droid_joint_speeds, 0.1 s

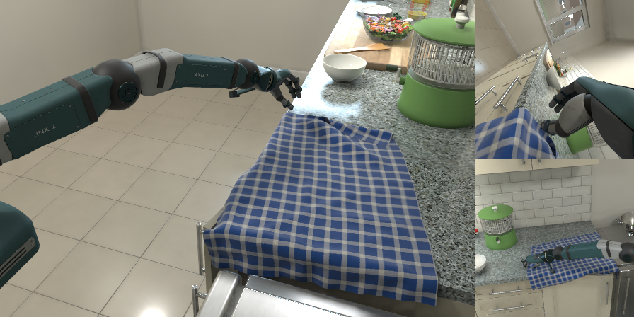R joints 28 73 34 7 -27, 840 -408 968, 31 -47 -83, 92 -8 39, 29, tips 15 25 124, 21 69 125, 4 69 125. Torso joints 631. Camera -310 -640 1523, 79 27 -55, 33 -94 1

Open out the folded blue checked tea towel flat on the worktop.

[0.11, -0.52, 0.67, 0.27, 0.38, 0.70, 0.000, 0.000, 0.000, 0.000, 0.000, 0.000, 0.000, 0.000, 0.000, 0.000]
